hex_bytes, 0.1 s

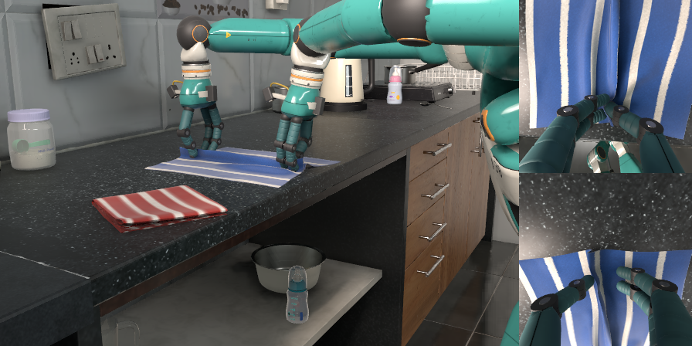R -127 215 1172, 1 100 2, 56 -3 83, 31, tips 0 -25 145, 12 24 146, -12 23 147. L 57 220 1041, -17 98 5, 55 5 83, 0, tips 0 7 145, 12 -2 147, -12 -5 145. Camera 1078, 0 22 97, 100 1 0

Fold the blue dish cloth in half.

7FE80582E800800800BFF800800800800800800800800800800800800800800800FFF800800800800800800800800800
